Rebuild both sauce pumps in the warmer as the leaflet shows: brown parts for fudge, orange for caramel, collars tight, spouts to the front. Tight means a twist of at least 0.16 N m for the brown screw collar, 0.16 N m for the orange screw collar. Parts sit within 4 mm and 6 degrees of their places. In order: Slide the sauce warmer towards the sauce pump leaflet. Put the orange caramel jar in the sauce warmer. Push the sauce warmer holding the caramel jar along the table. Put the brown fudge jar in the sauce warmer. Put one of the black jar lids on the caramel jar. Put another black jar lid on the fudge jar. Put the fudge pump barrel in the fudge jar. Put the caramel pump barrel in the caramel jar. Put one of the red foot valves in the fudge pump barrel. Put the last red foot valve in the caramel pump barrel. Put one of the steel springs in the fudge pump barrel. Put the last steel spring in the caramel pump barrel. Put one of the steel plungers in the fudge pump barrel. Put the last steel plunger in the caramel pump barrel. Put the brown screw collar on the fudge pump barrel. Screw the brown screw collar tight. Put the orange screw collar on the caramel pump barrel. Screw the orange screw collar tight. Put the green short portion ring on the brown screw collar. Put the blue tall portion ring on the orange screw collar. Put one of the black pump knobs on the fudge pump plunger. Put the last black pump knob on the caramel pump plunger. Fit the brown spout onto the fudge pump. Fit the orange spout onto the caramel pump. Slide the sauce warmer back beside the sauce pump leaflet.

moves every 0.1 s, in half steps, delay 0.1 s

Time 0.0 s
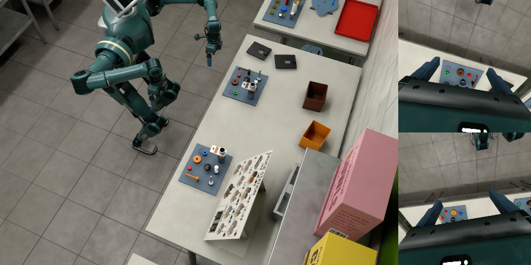C558 R440850513500600500532500595110e367799495 L505871595499600500532500595110e495832668

hold
R500496500 L500496500
R500484500e500484500 L500484500e500484500
R500470500e500468500 L500470500e500468500
R500458500e500458500 L500458500e500458500
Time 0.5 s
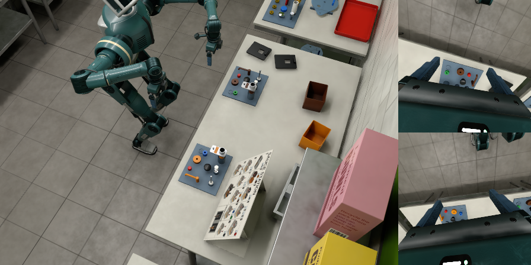C558 R440847513500600500532500595110e367795495 L505868595499600500532500595110e495828668

R500450500e499456502 L500450500e500454500
R500450500e501456503 L500448500e501454498
R500458500e500460500 L500458500e500460500
R500462500e500460500 L500462500e500462500
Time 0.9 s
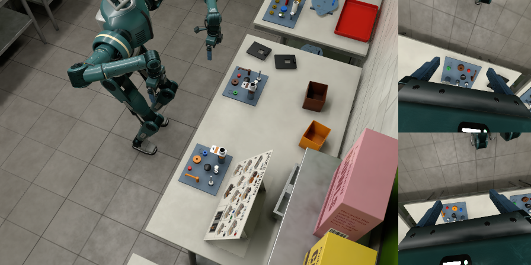C558 R440836513501600500532499595110e367785496 L505857595499600500532500595110e495818668

R500462500e500460500 L500464500e500462500
R500460500e500460500 L500460500e500460500
R500460500e500460500 L500460500e500460500
R500460500e500460500 L500460500e500460500
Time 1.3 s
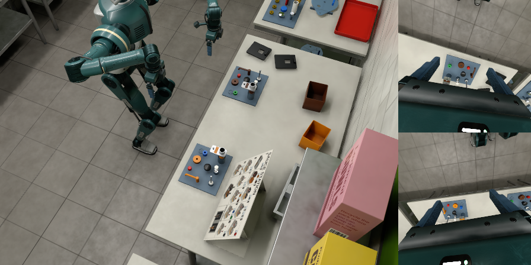C558 R440828513501600500532499595110e367779496 L505849595499600500532500595110e495812668

R500462500e500462500 L500464500e500462500
R500468500e501464498 L500468500e500466500
R500480500e500470496 L500478500e501472503
hold
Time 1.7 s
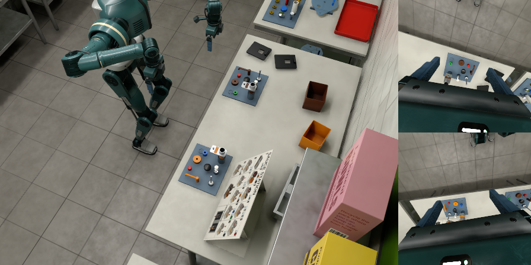C558 R440820513500600500532500595110e367769495 L505841595499600500532500595110e495802668

hold
hold
hold
hold
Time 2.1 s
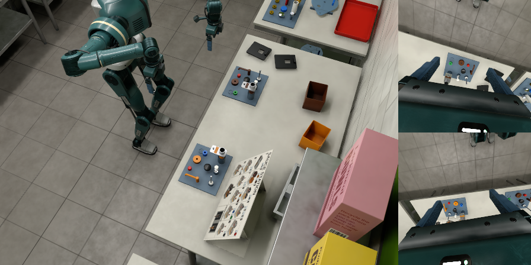C558 R440821513500600500532500595110e367769495 L505842595499600500532500595110e495802668

R500498500 B501500499
B506498492
B513496481
B522493469
B529491458
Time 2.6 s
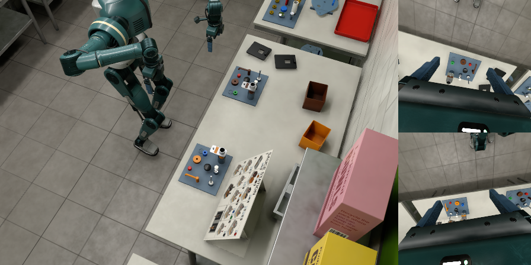C558 R439820509501600500536500593110e365768493 L507841588500600500536500593110e502802659

B536488447
B542486439
B547484433
B550482428
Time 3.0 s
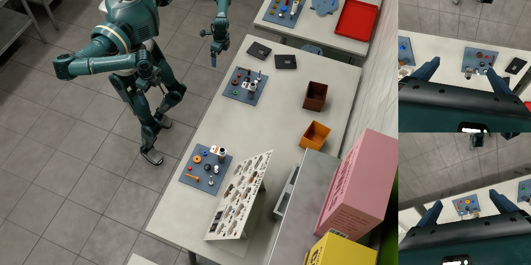C558 R433820491501600500551500586110e357769487 L513841558500600500551500586110e522802625

B552481424
B552481423
B552481424
B549482428
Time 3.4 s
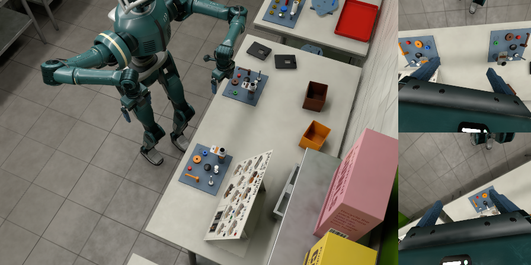C558 R420820467501600500569499572110e345769482 L514842514499600501570500572110e537802578

B546484432
B542486439
B537488447
B530490457
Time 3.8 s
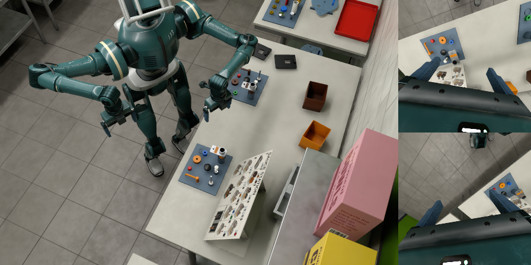C558 R405820450501600500582499557110e335769480 L506842477500600501583500556110e542802537

B523492467
B514495479
B506498490
hold
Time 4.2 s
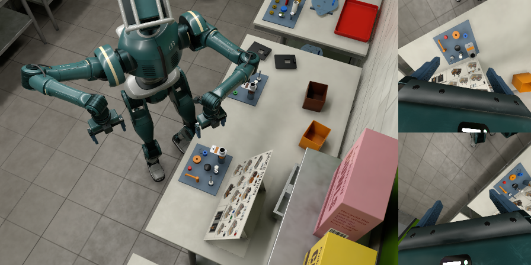C558 R397821444501600500587499549110e330768479 L499842461500600501587500549110e541802522

hold
hold
hold
hold
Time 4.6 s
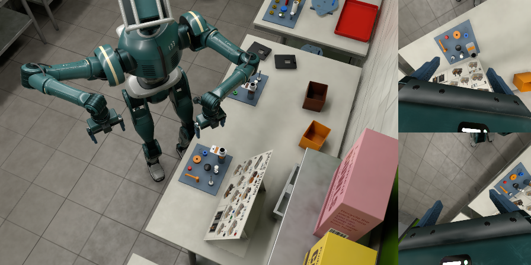C558 R397820444501600500587500549110e330768480 L499841462500600501587500549110e541802522

hold
L512498508500498500500e510488512
L525498517500494500500e521478524
L545496530498490499500
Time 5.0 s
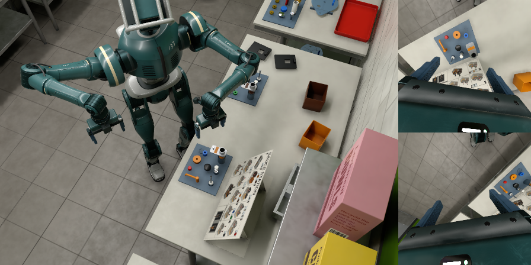C558 R397821444501600500587499549110e331769480 L501841463500600501587500550110e543800525

L564496542498488499500
L574496549499484497500
L573492551499484497500
L575492551499484497500
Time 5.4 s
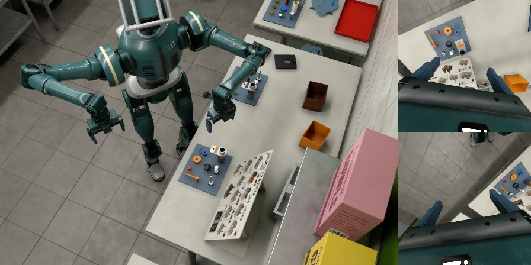C558 R397820444501600500587499549110e331769479 L515840472501600499581500559110e553799538

L578494551499484497500
L578494551499484497500
L576494550498484499500
L576494550498484499500
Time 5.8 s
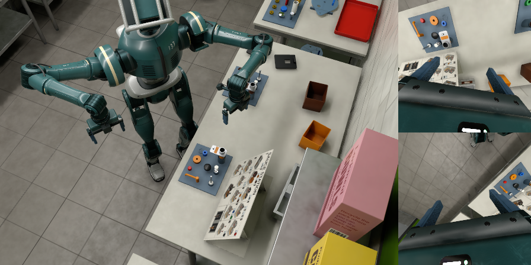C558 R397820444501600500587499549110e330769479 L530839482503600498574499567110e559800550

L576492550499482497500
L576492550499482497500
L576492550499484497500e509494567
L575494551499484497500
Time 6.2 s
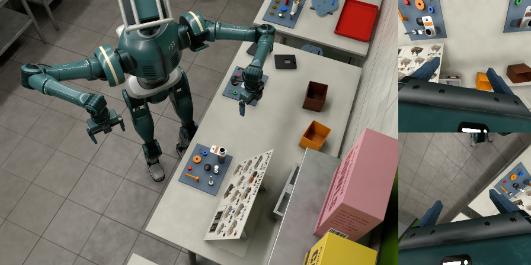C558 R397820444501600500587499549110e331769479 L549837494504600497564500577110e563800569

L571494554499484497500
L569494558499484497500
L569496562499482497500
L567498563497482496500
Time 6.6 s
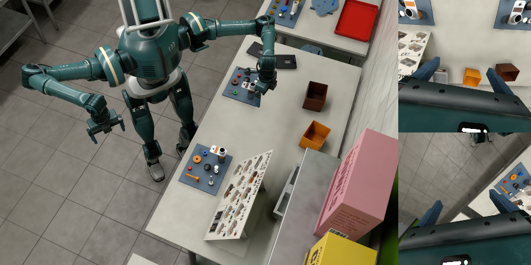C558 R397820444501600500587499549110e331769480 L565836507506600497554499584110e563801583

L566498565497484496500
L563498566499482497500
L563498570499480497500
L560498571499480497500e486498554
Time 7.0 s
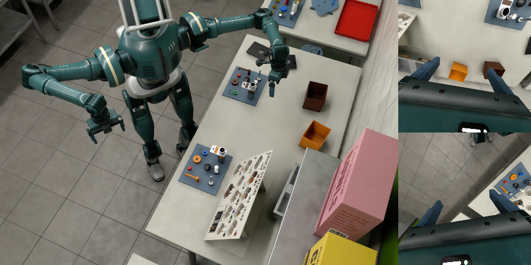C558 R397820444501600500587499549110e331769480 L579835521509600496541500591110e561802596

L556498571500480496500
L553500572500480496500
L554500575500480496500
L552498578502480496500
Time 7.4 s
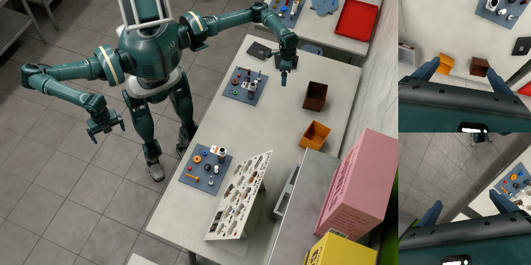C558 R397820444501600500587499549110e330768479 L592835537512599497527500596110e557802607

L550498579501480498500
L545498579499480497500
L544496581500480496500
L542498584500480496500
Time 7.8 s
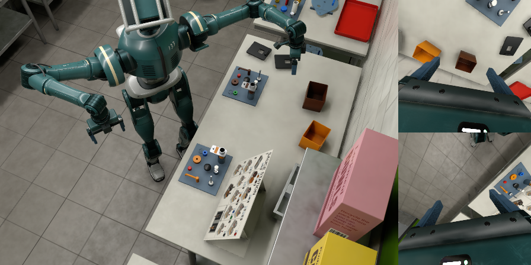C558 R397820444501600500587499549110e331768479 L603835555515599499512499599110e553803615

L540500585500480496500
L543500583500480496500
L544500581499480497500
L541500579499480497500
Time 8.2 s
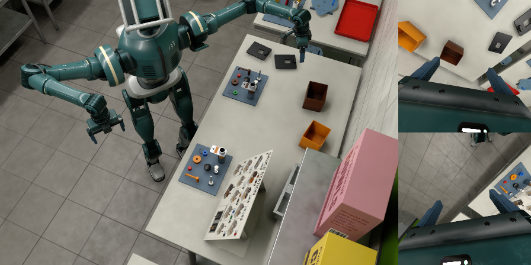C558 R397820444501600500587499549110e330768479 L612835573517599501496500600110e549803622

L540500576500482496500
L530500556502488496500
L517500533501492498500e499506502
L506500514
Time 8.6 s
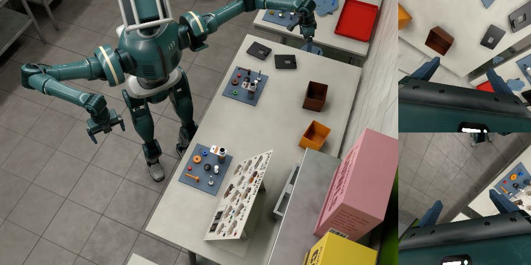C558 R397820444501600500587500549110e331769479 L620835588519598503485500599110e548803623

L502500505
hold
hold
hold
B500500499
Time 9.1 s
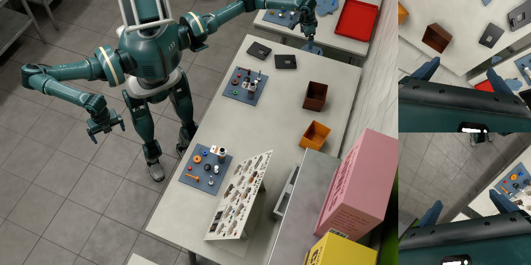C558 R397820444501600500587500549110e331769480 L620835589519598503484500599110e548803624

B502499497
B504499495
B505499493
B506498491
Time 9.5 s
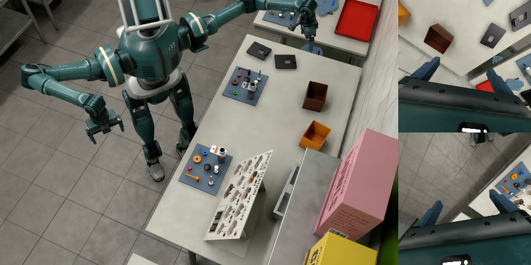C558 R395820443501600500588500548110e330769480 L621835585519598503485500599110e549803621

B507498489
B508498487
B509498486
B509497486
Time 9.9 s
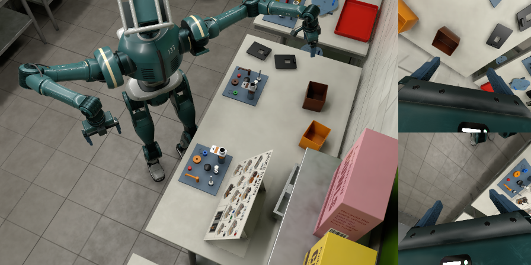C558 R392820441501600500590500544110e328769480 L623835574519598502489500599110e552803612

B509497486
B510497485
B510497485
B509497485
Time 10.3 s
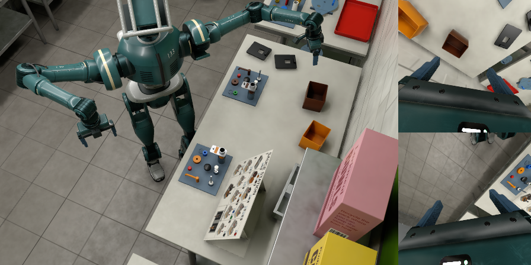C558 R387820439501600500591500540110e325769480 L624835561519598501493500600110e555803602

B508497486
B508498488
B507498490
B506498491
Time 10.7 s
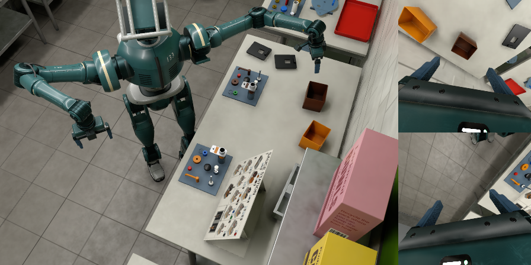C558 R384820437501600500593499537110e323769481 L625835550519598500497500600110e557803594

B505499492
B504499494
hold
B501500499
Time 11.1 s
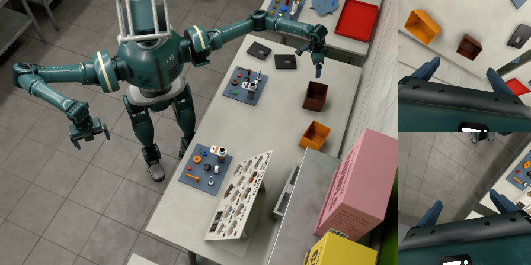C558 R382820436501600500594499535110e322769481 L625835545519598500499500600110e558803590

hold
hold
hold
hold
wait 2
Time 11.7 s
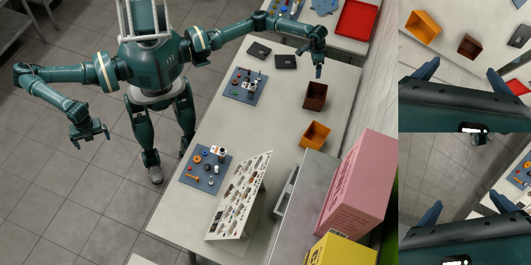C558 R382820436501600500594500535110e322769481 L625835545519598500499500600110e559803590

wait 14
B501499497
B503498492
B504497488
B505497487
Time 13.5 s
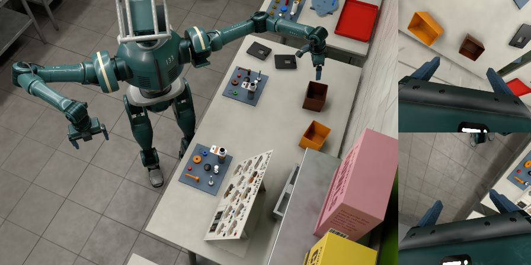C558 R379820436501600500594500533110e320769482 L625835539519598500501500600110e559803586

B504497488
B503498491
B501499495
hold
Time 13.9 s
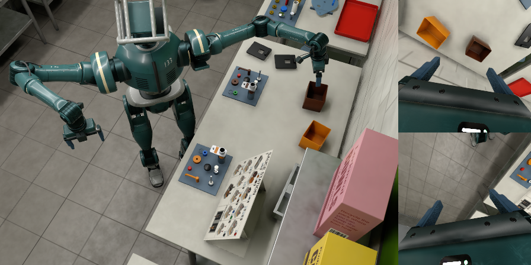C558 R376820435501600500595499530110e318769484 L624835532519598499504500600110e560803581

hold
hold
hold
hold
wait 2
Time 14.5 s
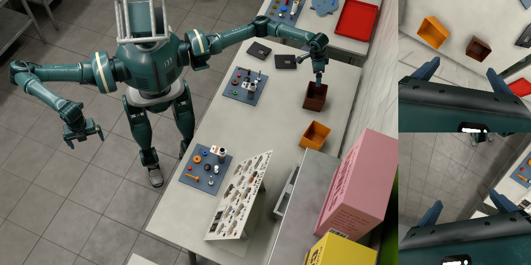C558 R376820436501600500595500531110e318769484 L624835532519598499504500600110e560803581

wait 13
B500496499
B499489498
B498481496
B497475495
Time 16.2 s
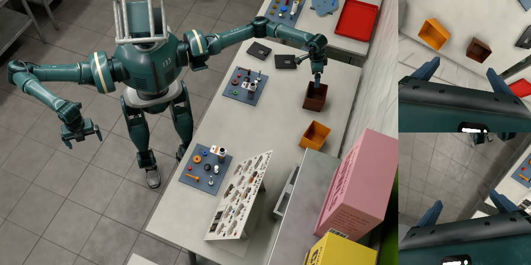C558 R371820435500600500595500530110e313769483 L620835530519598499505500600110e556803579

B498474495
B498477496
B498484497
B499493498
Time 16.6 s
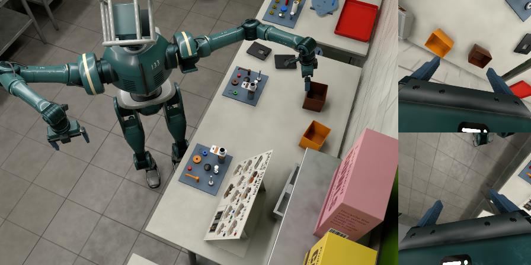C558 R359821434501600500596499529110e303769483 L609834526519598499506500600110e546803576

B502499493
B507499482
B512497469
B516494456
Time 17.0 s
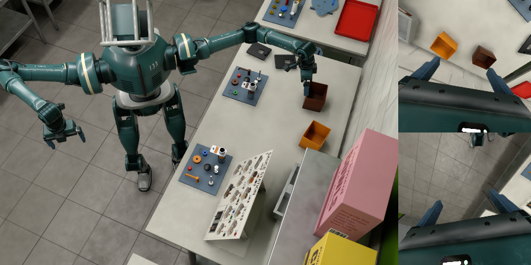C558 R354820434500600500597500524110e300769486 L609835513519598498511500599110e548803566

B520492445
B522491437
B524490430
B526489427
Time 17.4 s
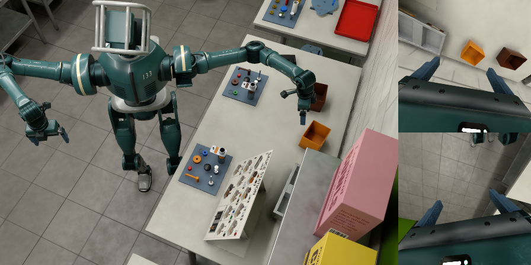C558 R334820438500600500600500505110e291769499 L599835467518598494530500595110e549803530

B526490427
B525490429
B523491434
B521492441
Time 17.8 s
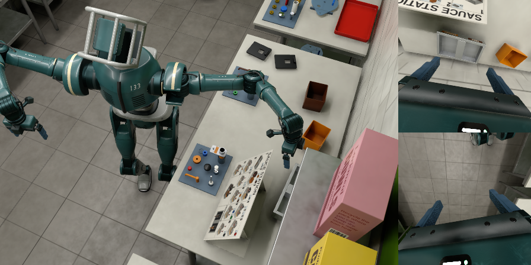C558 R312820446501600500599499483110e283769516 L577835417517598491550500587110e543803490

B518493449
B513495461
B509497474
B504498488
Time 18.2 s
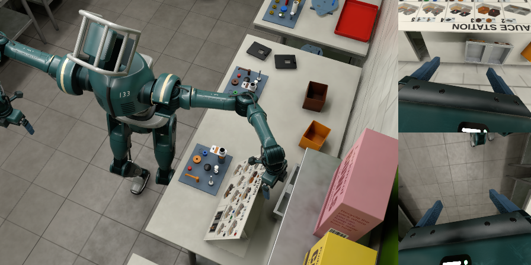C558 R301820453501600499596499471110e281769526 L560835391516598489560500580110e535803468

hold
hold
hold
hold
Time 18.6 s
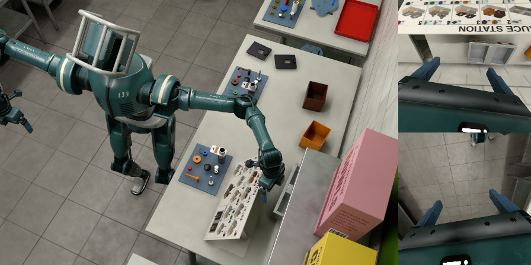C558 R301820454500600499596499470110e281769526 L559835391515598488560500580110e535803468

hold
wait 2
B500501500
B499506501
B498514502
